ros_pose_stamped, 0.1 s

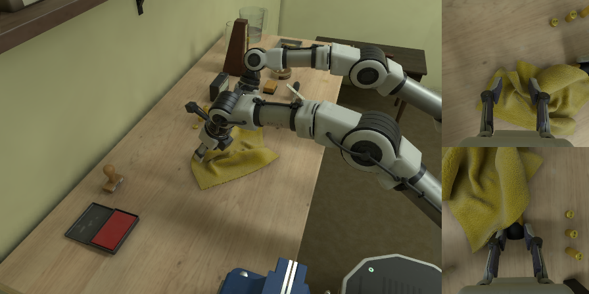R 752 -78 26, 16 38 -91, 99 -2 16, 33. L 777 99 50, 38 -23 -90, -37 -93 9, 51. Camera 460 754 687, 29 -70 -65, -93 -37 -2
right_pose: {position: {x: 0.7522, y: -0.0777, z: 0.0265}, orientation: {x: -0.688, y: -0.694, z: -0.197, w: 0.081}}
right_gripper: {position: 0.0331}
left_pose: {position: {x: 0.7771, y: 0.0987, z: 0.0503}, orientation: {x: 0.958, y: -0.173, z: 0.211, w: 0.083}}
left_gripper: {position: 0.0510}

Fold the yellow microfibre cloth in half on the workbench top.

right_pose: {position: {x: 0.7519, y: -0.0775, z: 0.0266}, orientation: {x: -0.688, y: -0.694, z: -0.196, w: 0.079}}
right_gripper: {position: 0.0222}
left_pose: {position: {x: 0.7581, y: 0.1049, z: 0.0735}, orientation: {x: 0.955, y: -0.210, z: 0.194, w: 0.074}}
left_gripper: {position: 0.0681}
